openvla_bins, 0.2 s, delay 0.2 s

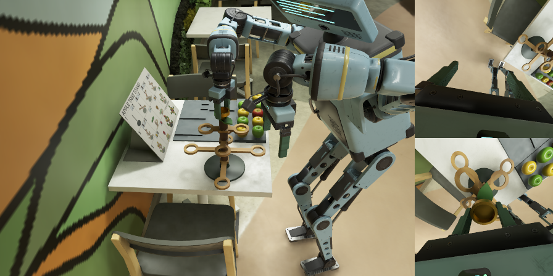R 59 -100 1303, 5 78 62, 55 -54 64, 53. L 181 3 912, 5 79 62, -20 -60 78, 110. Base. Camera 1749, -5 -79 -61

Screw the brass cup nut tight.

128 128 128 128 131 131 100 128 128 128 128 128 128 255 128 128 128
